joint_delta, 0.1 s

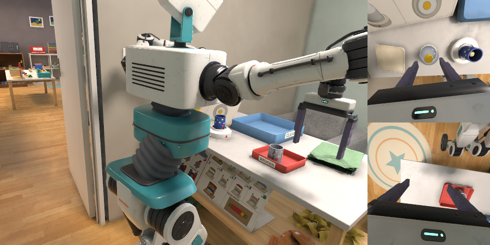R joints 24 111 -22 125 -72 83 -146, 300 -420 163, 0 0 -100, 14 99 0, 128. L joints 115 47 -115 94 -74 83 40, 490 267 151, 0 0 -100, -5 -100 0, 72. Torso joints 330. Base. Camera -518 -610 460, 68 66 -32, 71 -70 5

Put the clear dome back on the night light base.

R500500500500500500500500 L492502491505493485583500 B500500500
